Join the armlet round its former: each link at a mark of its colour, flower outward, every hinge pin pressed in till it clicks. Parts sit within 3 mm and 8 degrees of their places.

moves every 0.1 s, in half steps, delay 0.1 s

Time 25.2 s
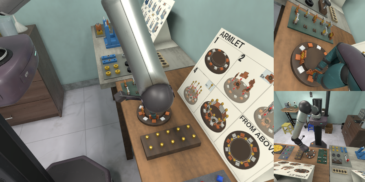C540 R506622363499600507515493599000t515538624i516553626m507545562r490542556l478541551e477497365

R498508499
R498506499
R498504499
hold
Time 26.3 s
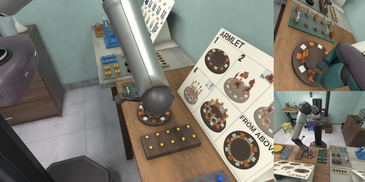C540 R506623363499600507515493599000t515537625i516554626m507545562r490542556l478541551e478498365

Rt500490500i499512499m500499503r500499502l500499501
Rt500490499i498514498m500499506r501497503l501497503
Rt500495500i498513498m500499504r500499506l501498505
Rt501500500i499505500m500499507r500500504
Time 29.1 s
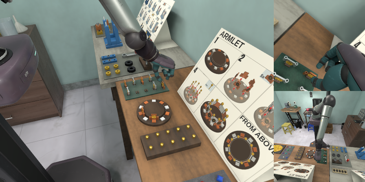C540 R519618412500600500597500525010t515529624i515565626m506543574r490540566l479539560e452489407

R499516497499498497500
R499524497499496497500
R499526497
R497524497
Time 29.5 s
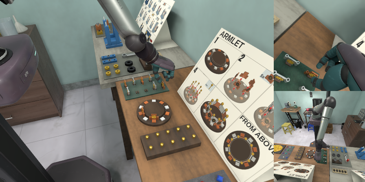C540 R519622412501600499597500526010t515529624i515565626m506543574r490540566l479539560e452492408

R499518497
R499512497
Rt500504500i500495500
R499502497
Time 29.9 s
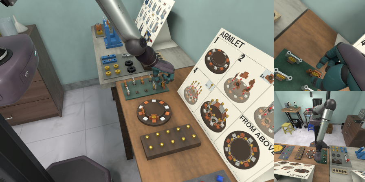C540 R519624411501600499596499526009t515530624i515564626m506543574r490540566l479539560e453495409

Rt500504500i500494500
Rt500504500i501494500
Rt500504500i501494500
Rt500504500i501494500
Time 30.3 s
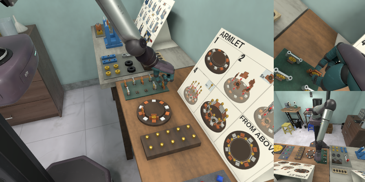C540 R519624411501600499596499526000t515535624i516556626m506543574r490540566l479539560e453495409

Rt500504500i500494499
Rt500504500
Rt501503499i501495499
Rt501507497i502492497m500500498r500501498l500500498
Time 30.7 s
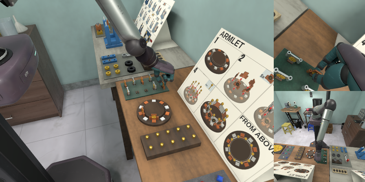C540 R519624411501600499596499526000t515537625i516553626m506543574r490540566l479539560e453495409

Rt501511496i502487495m501500497r500500497
Rm501500497r500500497l501500497
R499496497t501512496m500500497r500500497
R499488497m500500497r500500497l501500498
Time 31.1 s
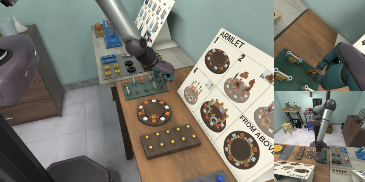C540 R519624411501600499596499526000t515537624i516552626m507543571r490540563l479540557e453495409

R497474497500498500500m500500497r500500497l500500498
R498446495500492500500
R497424486502480501500m500500497r500500497l500500498
R497426469502454501500
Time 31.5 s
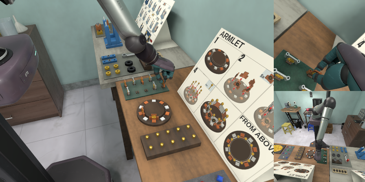C540 R519618411501600499595499530000t515538624i516552626m506543567r490540559l479540554e453488405

R498444452501428498500m500500497r500501498l500501498e567432348
R497466443501410498500e578460333
R498480441503402497500m500501498r499501499l500501498e567486361
R497490438504398500500e555510401
